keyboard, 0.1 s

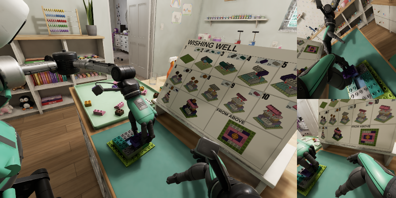R 109 329 233, -49 72 50, 72 0 70, 96, tips 15 -12 123, 21 106 124, 4 106 125, -13 107 122, -28 104 102. L -17 334 340, 0 100 0, -68 0 73, 26, tips 15 -26 124, 24 -67 125, 6 -67 125, -10 -43 56, -22 -41 51. Camera 393, 2 48 88, 100 -4 0

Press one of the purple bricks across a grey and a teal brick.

L> f1 x15
